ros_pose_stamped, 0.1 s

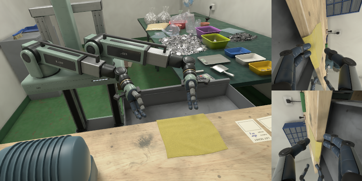R 487 348 914, 91 29 -30, -29 -8 -95, 36, tips 0 -27 146, 12 26 146, -12 26 146. L 496 565 928, 92 -25 -29, 24 -22 95, 35, tips 0 29 145, 12 -23 146, -12 -23 146. Camera 1004 300 1369, -83 5 -55, 12 99 -9
right_pose: {position: {x: 0.4875, y: 0.3478, z: 0.9144}, orientation: {x: -0.648, y: 0.480, z: -0.348, w: 0.478}}
right_gripper: {position: 0.0360}
right_thumb: {thumb_x: 0.0000, thumb_y: -0.0272, thumb_z: 0.1456}
right_index: {index_x: 0.0115, index_y: 0.0258, index_z: 0.1463}
right_middle: {middle_x: -0.0115, middle_y: 0.0259, middle_z: 0.1463}
left_pose: {position: {x: 0.4961, y: 0.5648, z: 0.9280}, orientation: {x: 0.673, y: 0.442, z: 0.395, w: 0.443}}
left_gripper: {position: 0.0352}
left_thumb: {thumb_x: 0.0000, thumb_y: 0.0292, thumb_z: 0.1449}
left_index: {index_x: 0.0115, index_y: -0.0235, index_z: 0.1458}
left_middle: {middle_x: -0.0115, middle_y: -0.0227, middle_z: 0.1459}

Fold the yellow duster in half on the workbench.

right_pose: {position: {x: 0.4879, y: 0.3819, z: 0.8964}, orientation: {x: -0.634, y: 0.454, z: -0.365, w: 0.509}}
right_gripper: {position: 0.0361}
right_thumb: {thumb_x: 0.0000, thumb_y: -0.0272, thumb_z: 0.1459}
right_index: {index_x: 0.0115, index_y: 0.0260, index_z: 0.1463}
right_middle: {middle_x: -0.0115, middle_y: 0.0260, middle_z: 0.1463}
left_pose: {position: {x: 0.4874, y: 0.5769, z: 0.9012}, orientation: {x: 0.589, y: 0.489, z: 0.413, w: 0.494}}
left_gripper: {position: 0.0327}
left_thumb: {thumb_x: 0.0000, thumb_y: 0.0272, thumb_z: 0.1459}
left_index: {index_x: 0.0115, index_y: -0.0265, index_z: 0.1469}
left_middle: {middle_x: -0.0115, middle_y: -0.0257, middle_z: 0.1469}
